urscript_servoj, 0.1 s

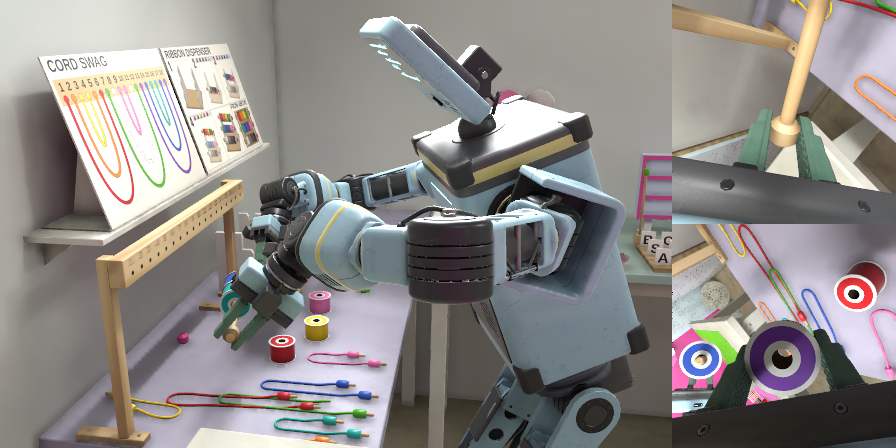R joints 78 47 -57 110 -88 62 83, 491 -105 184, 15 72 -68, -46 -56 -69, 57. L joints 129 54 -112 124 -127 66 -8, 541 240 219, 67 0 -74, -74 -3 -67, 24. Torso joints 457. Base. Camera 432 1195 685, -7 -96 -29, -100 7 -2
servoj([1.3624, 0.8258, -0.9907, 1.9212, -1.5343, 1.0754, 1.4541]) # right
rq_move(124) # right
servoj([2.2495, 0.9479, -1.9555, 2.1603, -2.2173, 1.1482, -0.1416]) # left
rq_move(200) # left
set_torso([0.457])
set_base([0.000, 0.000, 0.0000])

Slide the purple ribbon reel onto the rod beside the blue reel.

servoj([1.2504, 0.8232, -0.8971, 1.9239, -1.3453, 0.9350, 1.3325]) # right
rq_move(146) # right
servoj([2.2489, 0.9496, -1.9552, 2.1600, -2.2169, 1.1456, -0.1413]) # left
rq_move(255) # left
set_base([0.000, 0.000, -0.0001])
